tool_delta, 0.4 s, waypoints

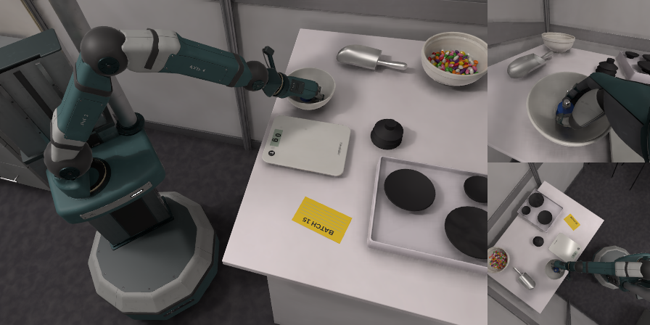R 108 827 794, 18 83 53, 95 0 -32, 26, tips 16 25 124, 21 64 125, 4 68 125. Camera 1711, -8 83 56, 100 10 0

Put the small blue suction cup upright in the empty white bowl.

R500500500500500500507t500495500i500505500m500505500
